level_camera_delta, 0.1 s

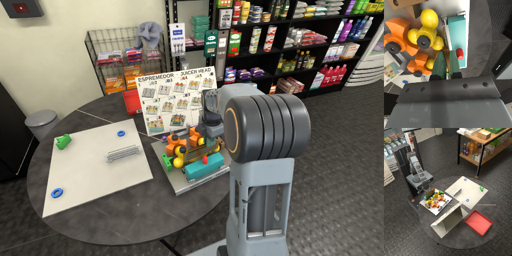R 69 515 509, 0 100 0, 47 0 -89, 11. Base. Head -20 41. Camera 675, 0 66 75, 100 0 0

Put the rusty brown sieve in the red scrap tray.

R500473499500500500489 B500500500 E500500
